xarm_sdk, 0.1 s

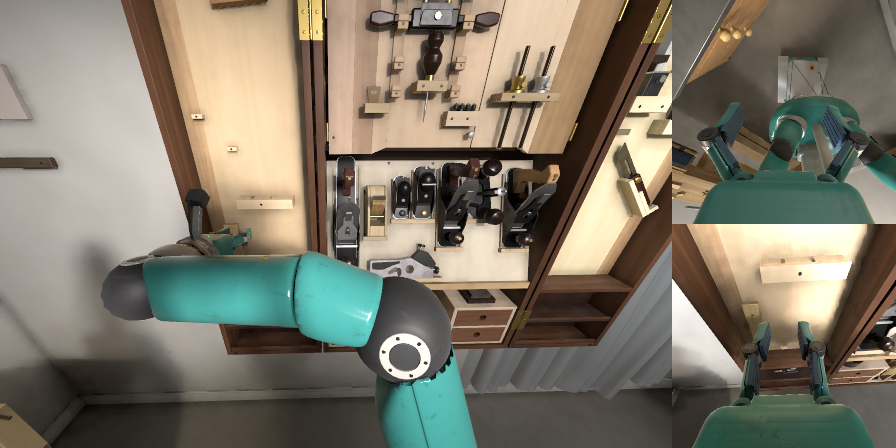R 582 -231 1315, 66 -72 -21, -73 -68 1, 36. L 414 197 1230, 0 0 -100, 0 -100 0, 96. Camera 124 -67 1541, 63 -66 -42, -73 -69 0
right.set_servo_cartesian([582.0, -231.0, 1315.3, 177.6, -77.8, -45.0])
right.set_gripper_position(316)
left.set_servo_cartesian([414.5, 197.2, 1230.2, -180.0, 0.0, 0.0])
left.set_gripper_position(850)

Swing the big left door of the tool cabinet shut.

right.set_servo_cartesian([606.6, -205.4, 1273.5, 178.0, -77.2, -45.1])
left.set_servo_cartesian([414.5, 197.1, 1230.2, -180.0, 0.0, 0.0])
